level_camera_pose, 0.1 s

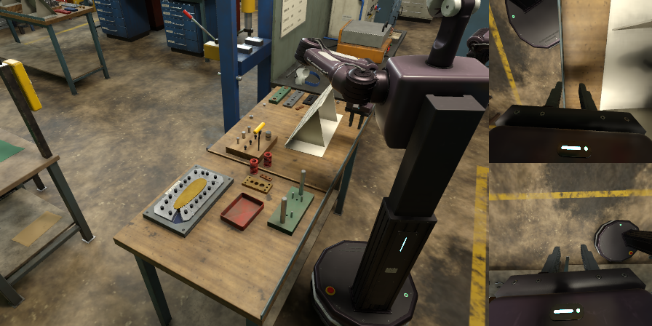R 1023 752 1351, 17 98 -8, -44 0 -90, 40. L 517 867 1337, 0 100 0, -81 0 58, 32. Base. Camera 1826, -1 63 77, 100 2 0
R756688588517598492456500410040 L629717584500600500419500558032 B500500500

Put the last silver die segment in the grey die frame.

B539480499
